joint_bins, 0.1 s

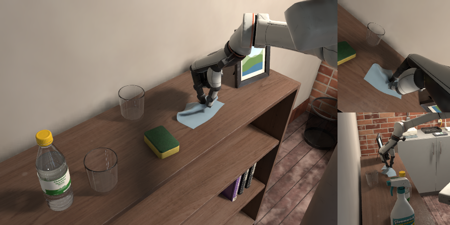R joints -21 2 107 6 51 -51, 540 260 994, -7 -7 -100, 66 74 -10, 0, tips 21 56 178, 24 76 179, 9 64 89, -14 61 80, -31 59 72. Torso joints 423. Camera -340 378 1631, 79 0 -62, 3 -100 3

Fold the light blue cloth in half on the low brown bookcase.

128 128 128 128 128 128 0 128 128 128 128 128 128 128 128 128 128 128 128 128 128 128 128
